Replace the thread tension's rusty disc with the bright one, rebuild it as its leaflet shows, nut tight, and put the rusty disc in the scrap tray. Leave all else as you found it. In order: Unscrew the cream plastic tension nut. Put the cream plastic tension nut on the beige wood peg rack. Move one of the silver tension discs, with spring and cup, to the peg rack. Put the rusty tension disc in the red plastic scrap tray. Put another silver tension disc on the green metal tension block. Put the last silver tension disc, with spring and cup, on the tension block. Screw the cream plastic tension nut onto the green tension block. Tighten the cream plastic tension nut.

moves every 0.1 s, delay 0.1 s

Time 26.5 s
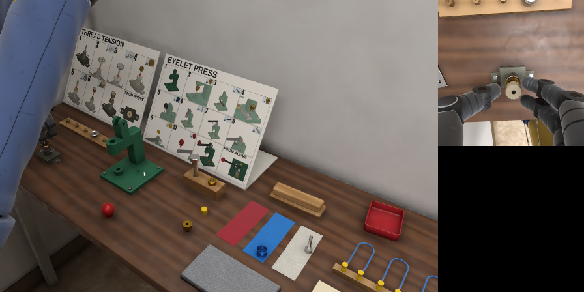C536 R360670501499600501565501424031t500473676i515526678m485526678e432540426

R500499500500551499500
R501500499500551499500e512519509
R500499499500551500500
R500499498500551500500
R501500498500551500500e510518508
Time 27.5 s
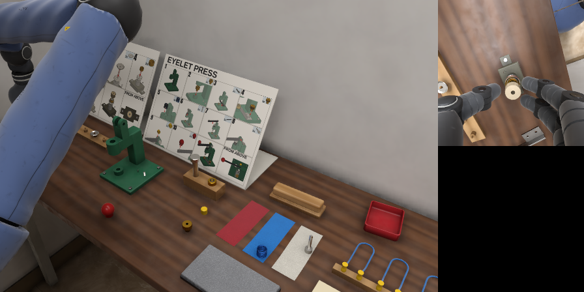C536 R361670500500600501408500461031t500473676i515526678m485526678e445559435

R498500498500549500500e505516506
R499500498500548500500
R498498499500546500500
R498499499500545500500e499502502
R498499499500545500500e496493499
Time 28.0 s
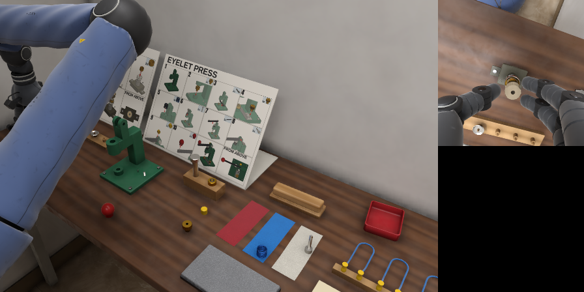C536 R361670500500600500411500546031t500473676i515526678m485526678e449567438

R498498498500544500500
R498499498500533500500
R499500500499515500500
R499499500
R499499499500500500500
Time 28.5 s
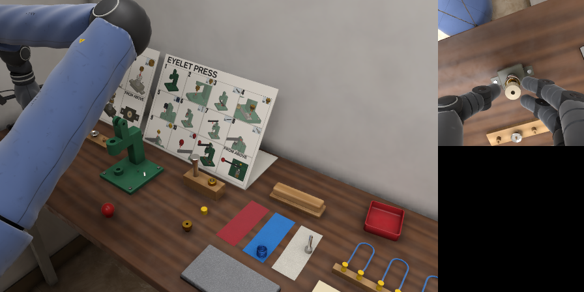C536 R360670500500600500449501586031t500473676i515526678m485526678e448567438

hold
Ri500499500
Rt500505500i500495500m500495500
hold
Ri500495500m500495500
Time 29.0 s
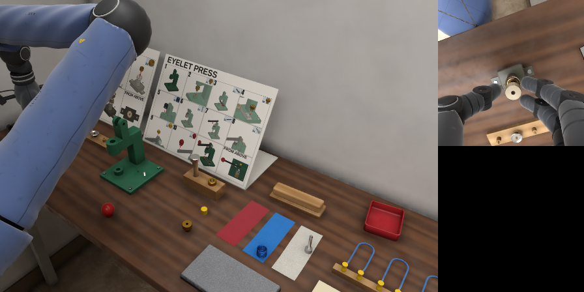C536 R360670499500600500449500586026t500475676i515523678m485524678e449567438

Rt500505500i500495500m500495500
Rt500505500i500495500m500495500
Ri500495500m500499500
Rt500499500i500499500m500501500
Rt500504498i500497498m500496498
Rt500508496i500495497m500492497
Rt500509497
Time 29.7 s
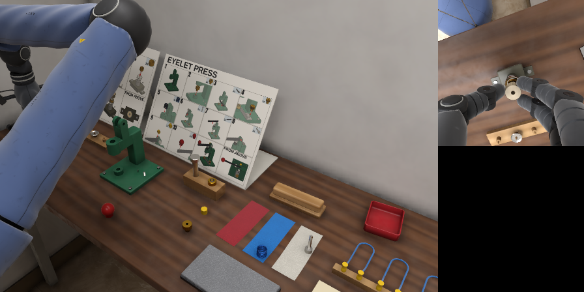C536 R360670499500600500449500586016t500480676i515517678m485520678e449567438

R499499500500493500500i500495499e495487495
R499499500500481500500t500507498e492479491
R500498500500469500500t500508497
R500498501500459500500t500509497i500495498m500492498
R500499501500453500500t500511496i500494498m500491498
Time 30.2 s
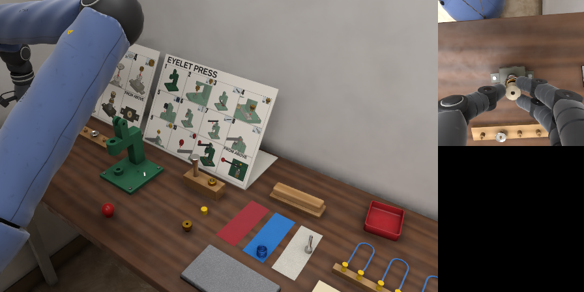C536 R360670499500600500423501564014t500481676i515516678m485519678e446561436

R500498501501451500500
R500498501501451500500m500492497
R500498501500450500500e491483493
R499499501500449500500
R499498501500449500500
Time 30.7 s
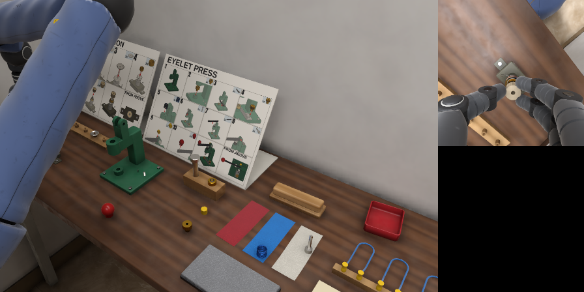C536 R361670500500600500402500479014t500481676i515516678m485518678e443554432

R499498501500449500500e488482493
R499498501501449500500
R498498500501449500500
R498498500500449500500e484483492
R498498500500448499500
